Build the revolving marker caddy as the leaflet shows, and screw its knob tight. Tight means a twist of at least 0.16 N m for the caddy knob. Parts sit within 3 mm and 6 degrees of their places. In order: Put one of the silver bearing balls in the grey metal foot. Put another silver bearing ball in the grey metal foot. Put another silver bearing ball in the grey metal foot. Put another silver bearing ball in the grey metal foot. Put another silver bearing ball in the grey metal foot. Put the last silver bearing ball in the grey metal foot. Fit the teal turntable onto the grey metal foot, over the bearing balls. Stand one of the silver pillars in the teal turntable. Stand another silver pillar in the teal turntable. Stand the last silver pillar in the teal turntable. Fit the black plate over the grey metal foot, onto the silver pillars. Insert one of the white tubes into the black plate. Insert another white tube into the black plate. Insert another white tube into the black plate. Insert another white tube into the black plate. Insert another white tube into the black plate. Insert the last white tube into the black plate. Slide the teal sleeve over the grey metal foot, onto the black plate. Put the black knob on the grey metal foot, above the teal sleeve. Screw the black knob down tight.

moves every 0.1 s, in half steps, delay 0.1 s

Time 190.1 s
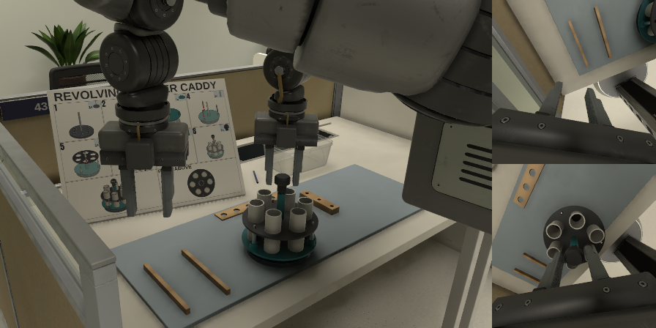C523 R520591442500600500599500517038e555479472 L468581392500600500600500501040e446487341

R500500500500386500500
R500500500500408500500
R502500499500452500500
hold
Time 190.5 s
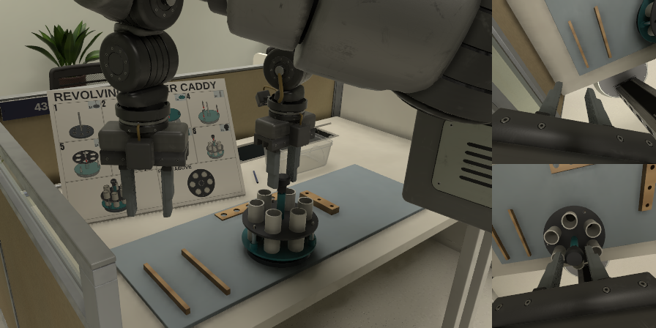C523 R520591442500600500572500570038e554478470 L468581392500600500600500501040e446487341

hold
R501500502500500500486
hold
hold
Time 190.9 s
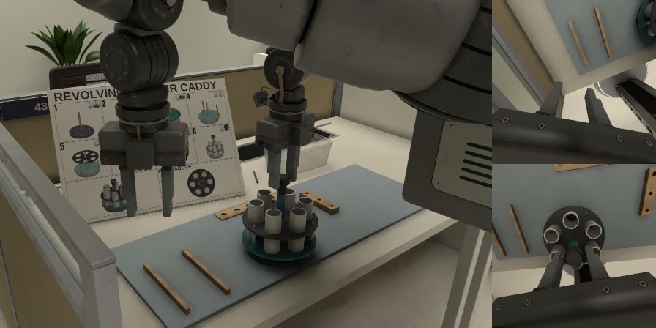C523 R520591442500600500570500571038e554477470 L468581392500600500600500501040e446487341

hold
R500500500500502500493
hold
R500500500500524500500
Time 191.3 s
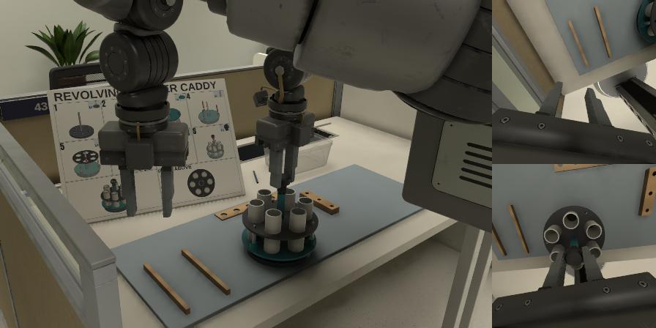C523 R520591442500600500571500571028e554477470 L468581392500600500600500501040e446486341

R500500500500568500500
R500500500500600500500
R500500500500614500500
R500500500498616501500e507518517
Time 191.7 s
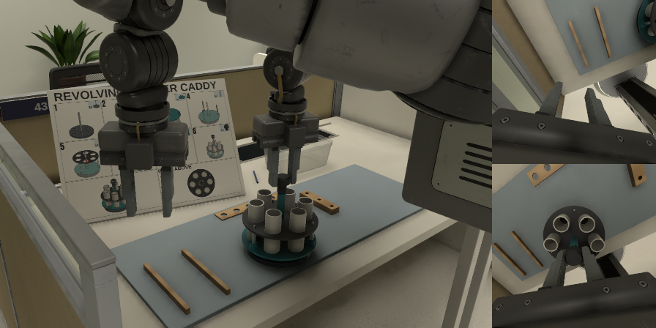C523 R520591442500600500596500528028e555480472 L468581392500600500600500501040e446487341

R500500500498616501500
R500500500500614500500
R500500500500614500500
R500500500500616500500
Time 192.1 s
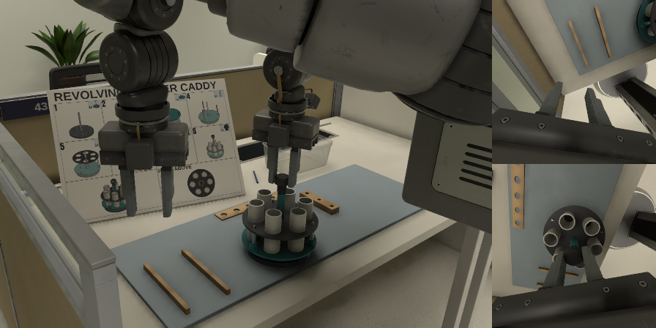C523 R520591442500600500586500450028e556484476 L468581392500600500600500501040e446487341

R500500500500616500500
R500500500500614500500
R500500500500614500500e503516508
R500500500500616500500
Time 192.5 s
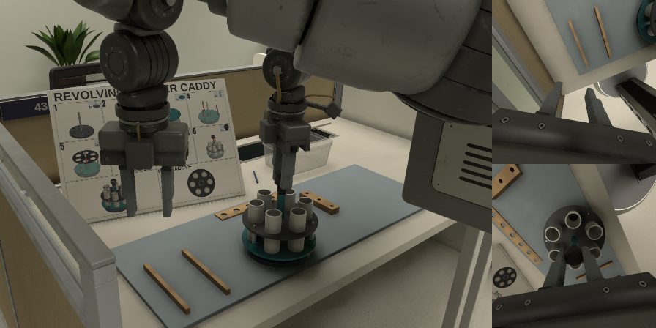C523 R520591442500600500523500403028e557490479 L468581392500600500600500501040e446487341

R500500500500616500500
R500500500500614500500
R502500499500614500500
R502500499500614500500
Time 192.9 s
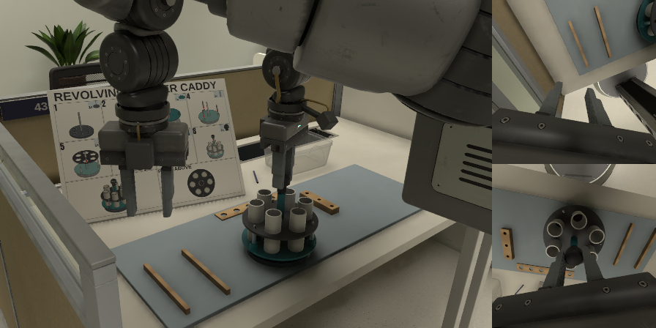C523 R520591442500600500445500416028e557494481 L468581392500600500600500501040e447487341

R502500499500616500500e503518508
R500500500500614500500e500494500
R500500500500616500500
R502500499500616500500e502504503
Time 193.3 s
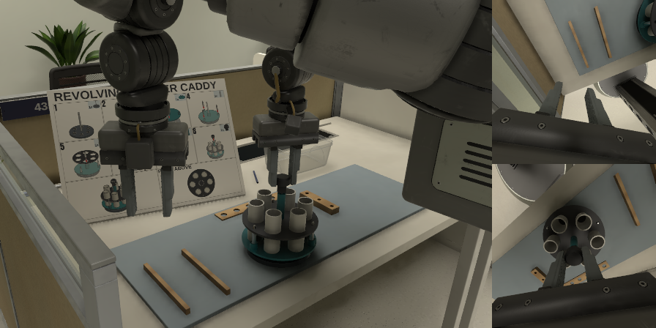C523 R520591442500600500401500483028e558497482 L468581392500600500600500501040e446486341

R500500500500614500500e501496502
R502500499500616500500e500496500
R502500499500616500500
R500500500500614500500e501498502
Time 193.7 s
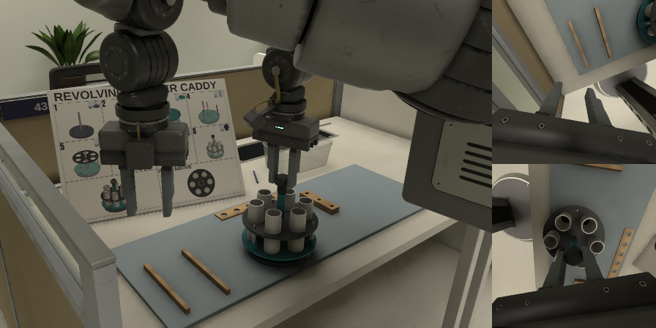C523 R520591442500600500420500560028e558497482 L468581392500600500600500501040e446486341

R500500500500616500500e501496502
R500500500500616500500
R500500500500614500500e503512505
R500500500500590500500
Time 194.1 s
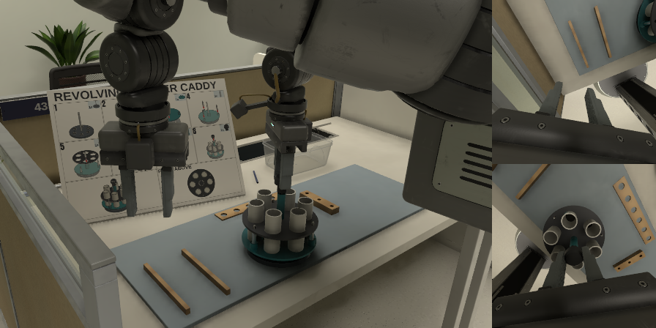C523 R520591442500600500489500599028e558498482 L468581392500600500600500501040e446487341

R502500499500548500500e500496500
hold
R500500500500502500500
hold
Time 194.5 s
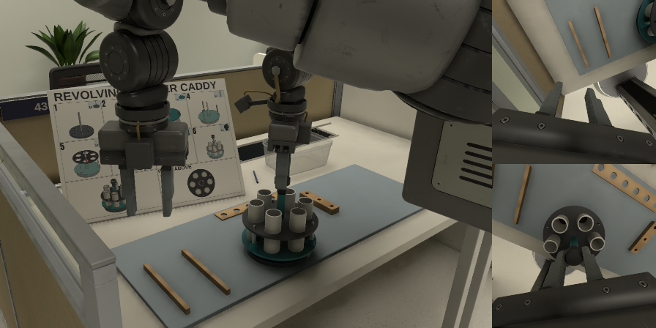C523 R520591442500600500520500598028e558498482 L468581392500600500600500501040e446487341

hold
R500500500500500500514
R500500500500500500510
hold
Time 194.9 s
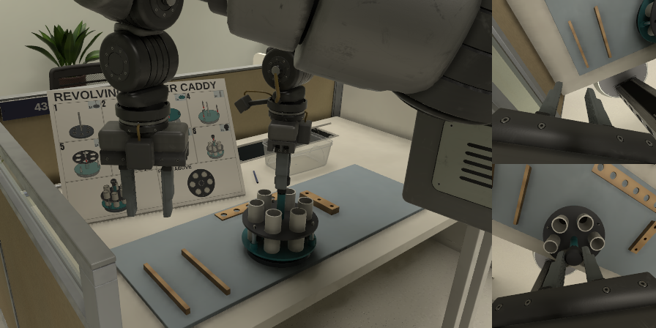C523 R520591442500600500520500598035e558498482 L468581392500600500600500501040e446487341

hold
hold
hold
R502498499500476500500
R502498499500432500500
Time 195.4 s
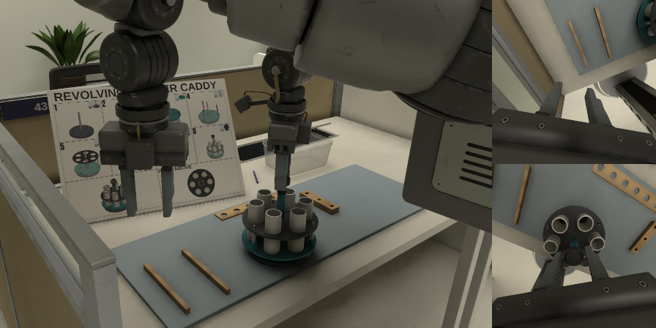C523 R520591442500600500519500598038e558498482 L468581392500600500600500501040e446487341

R500500500500398500500
R500500500500386500500e497474492
R500500500500384500500
R500498500500386500500
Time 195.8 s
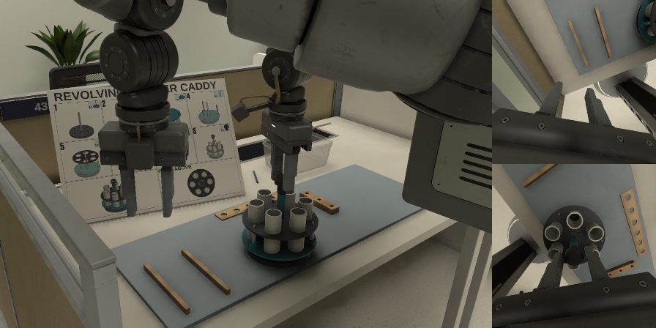C523 R520591442500600500452500588038e557495481 L468581392500600500600500501040e446487341

R500498500500384500500
R501500502500386500500e495476489
R500500500500386500500
R500500500500384500500e496472486
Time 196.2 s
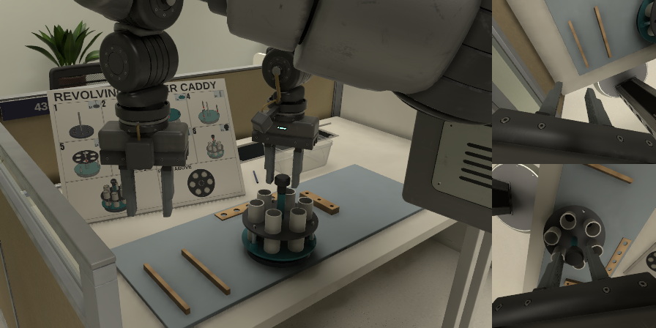C523 R520591442501600500403501525038e557491479 L468581392500600500600500501040e446487341

R500500500498386501500
R500498500498384501500
R501498502500386500500e497472485
R501500502501384502500
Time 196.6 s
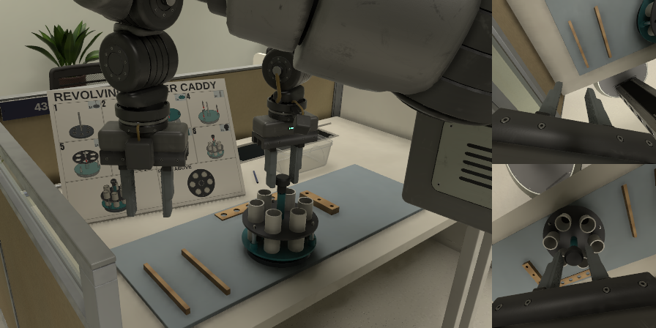C523 R520591442500600500421500438038e556484475 L468581392500600500600500501040e446487341

R500500500500384500500
R501500497500386500500
R500500500500386500500
R500498500500386500500e499490496
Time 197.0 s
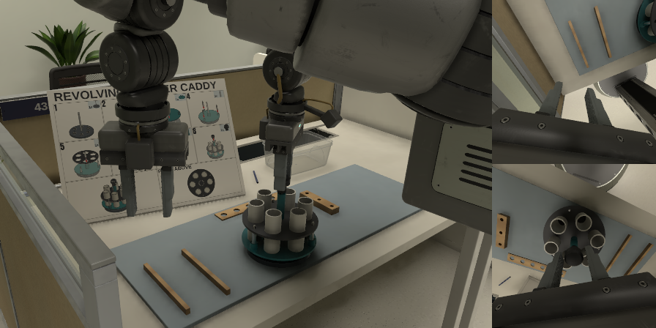C523 R520591442500600500481500402038e555481473 L468581392500600500600500501040e447487341

R500498500498384501500
R500500500498384501500e501500502
R500500500500384500500e500500500
R500500500500386500500e500500500
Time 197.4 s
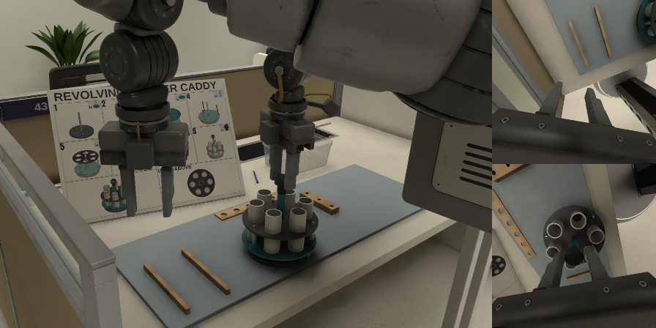C523 R520591442500600500558500419038e555479472 L468581392500600500600500501040e446487341

R500500500500384500500e501500502
R500500500500384500500
R502500499500384500500e501504504
R500500500500384500500
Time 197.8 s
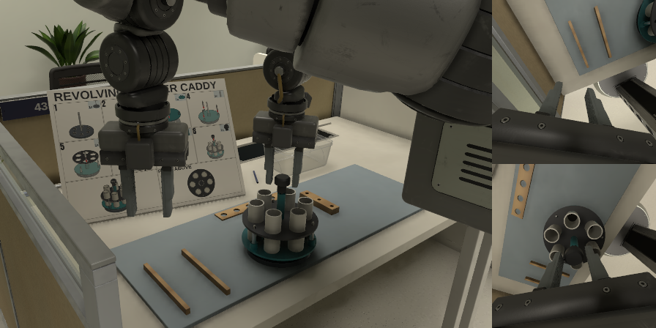C523 R520591442500600500599500487038e555479472 L468581392500600500600500501040e446487341

R500500500500386500500
R500500500500386500500
R502498499500408500500
R501498502500454500500
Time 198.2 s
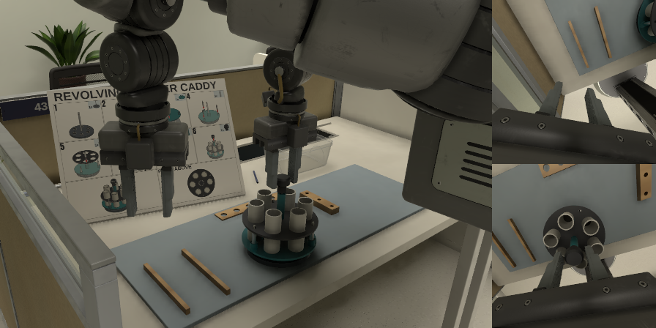C523 R520591442500600500574500567038e554477469 L468581392500600500600500501040e446487341

R500500500500486500500
hold
R500500500500500500486
hold
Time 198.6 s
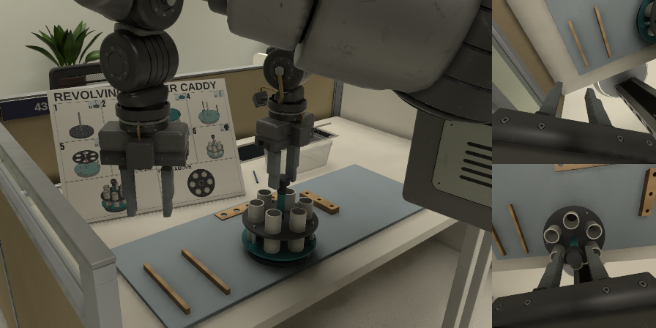C523 R520591442500600500570500571038e554477469 L468581392500600500600500501040e446486341

hold
R502500499500502500492
R502500499500526500500
R502500499500568500500
